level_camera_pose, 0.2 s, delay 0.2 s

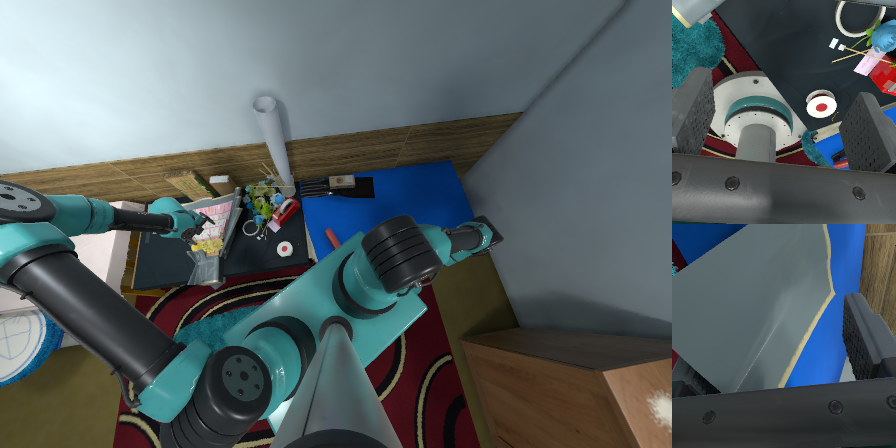R 319 1148 282, -13 42 90, -6 -91 42, 80. L -552 866 305, 0 100 1, 53 0 85, 94. Camera 1165, 0 93 36, 100 0 0
R580787320487542590494409542080 L362716326500600501553500585094

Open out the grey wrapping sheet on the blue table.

R580787321487542590494409542080
